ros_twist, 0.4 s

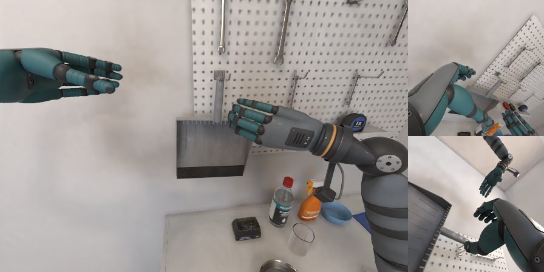R 478 -154 553, 95 30 5, -30 94 17, 60, tips 15 10 124, 21 84 126, 4 84 126, -13 85 121, -28 87 109. L 453 104 650, 22 -94 -25, -97 -20 -12, 96, tips 15 12 123, 21 -106 124, 4 -106 125, -13 -107 122, -28 -104 102. Head -8 26. Camera 146 -12 682, 89 -12 -44, -13 -99 0

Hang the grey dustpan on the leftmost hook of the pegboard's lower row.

finished: true
